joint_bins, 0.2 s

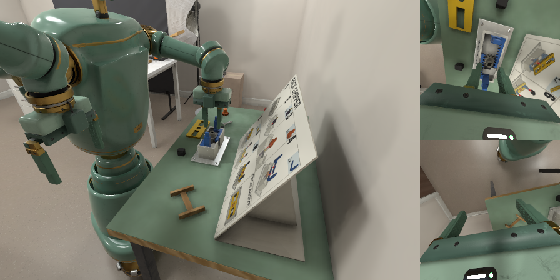R joints 36 132 -26 144 -83 74 -172, 287 -379 973, 0 0 -100, 0 100 0, 110. L joints 89 4 -72 89 125 -135 40, 481 -35 905, 0 0 -100, 100 -1 0, 34. Torso joints 231. Base. Camera 659 -643 1254, -25 80 -55, 96 29 -1

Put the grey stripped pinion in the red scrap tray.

128 128 128 128 128 128 128 255 126 129 128 129 125 129 127 80 128 128 128 128
